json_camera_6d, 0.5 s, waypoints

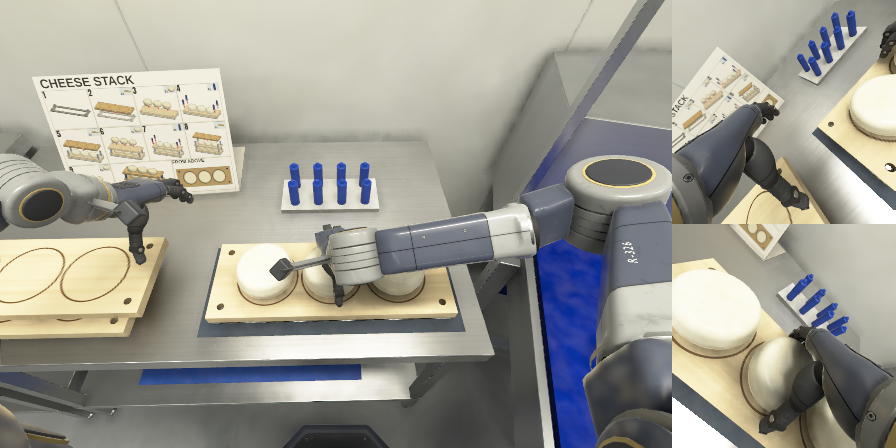R -11 94 651, 1 65 76, -23 -74 63, 96, tips 15 -25 116, 21 119 116, 4 119 117, -13 120 114, -27 114 95. L -312 8 597, 0 62 79, -27 76 -60, 96, tips 15 25 115, 21 -119 116, 5 -120 117, -12 -120 114, -28 -116 93. Base. Head 0 52. Camera 637, 0 -62 -78
{"right": {"position": [-0.011, 0.094, 0.651], "rotation": [-0.973, 0.182, -0.141, -0.230, -0.742, 0.630], "gripper": 0.096, "thumb": [0.015, -0.025, 0.116], "index": [0.021, 0.119, 0.116], "middle": [0.004, 0.119, 0.117], "ring": [-0.013, 0.120, 0.114], "little": [-0.027, 0.114, 0.095]}, "left": {"position": [-0.312, 0.008, 0.597], "rotation": [0.962, 0.213, -0.170, -0.272, 0.756, -0.595], "gripper": 0.096, "thumb": [0.015, 0.025, 0.115], "index": [0.021, -0.119, 0.116], "middle": [0.005, -0.120, 0.117], "ring": [-0.012, -0.120, 0.114], "little": [-0.028, -0.116, 0.093]}, "base": [0.000, 0.000, 0.000], "head": [-0.001, 0.900]}

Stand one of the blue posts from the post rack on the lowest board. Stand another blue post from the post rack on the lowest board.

{"right": {"position": [-0.011, 0.053, 0.600], "rotation": [-0.973, 0.182, -0.141, -0.230, -0.742, 0.630], "gripper": 0.096, "thumb": [0.015, -0.025, 0.116], "index": [0.021, 0.119, 0.116], "middle": [0.004, 0.119, 0.118], "ring": [-0.013, 0.120, 0.114], "little": [-0.028, 0.116, 0.093]}, "left": {"position": [-0.312, 0.008, 0.597], "rotation": [0.962, 0.214, -0.169, -0.272, 0.756, -0.595], "gripper": 0.096, "thumb": [0.015, 0.026, 0.115], "index": [0.021, -0.119, 0.116], "middle": [0.005, -0.120, 0.117], "ring": [-0.012, -0.120, 0.114], "little": [-0.029, -0.116, 0.094]}, "base": [0.000, 0.000, 0.000], "head": [0.002, 0.900]}
